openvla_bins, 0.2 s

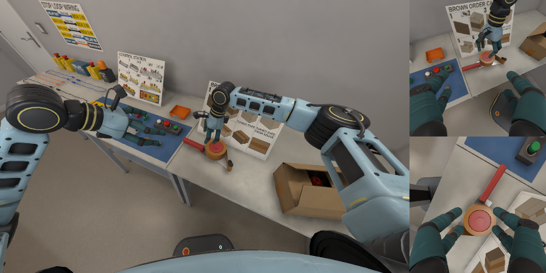R 22 -5 627, -19 63 75, -6 -77 63, 52, tips 18 -34 131, 19 34 131, -19 34 131, -19 -34 131. L -174 -29 425, 53 9 84, 66 58 -48, 98, tips 18 57 131, 19 -57 131, -19 -57 131, -19 57 131. Base. Head -6 50. Camera 1484, 0 -64 -77

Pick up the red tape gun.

116 127 136 129 141 155 118 128 128 128 128 128 128 128 128 128 128 128 128 128 128 128 128 128 128 225 128 128 128 128 128 128 128 128 128 128 128 128 128 128 128 128 128
